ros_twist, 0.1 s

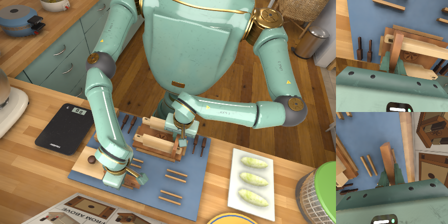R 586 -74 76, 0 0 -100, 100 0 0, 14. L 383 67 83, 0 0 -100, 0 -100 0, 14. Base. Camera 755 74 758, -58 -9 -81, -28 96 9

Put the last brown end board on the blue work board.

right_twist: {linear: {x: -0.003, y: -0.001, z: -0.021}, angular: {x: 0.00, y: 0.00, z: 0.00}}
right_gripper: {position: 0.000}
left_twist: {linear: {x: 0.000, y: 0.000, z: 0.000}, angular: {x: 0.00, y: 0.00, z: 0.00}}
left_gripper: {position: 0.000}
cmd_vel: {linear: {x: 0.000, y: 0.000}, angular: {z: 0.00}}
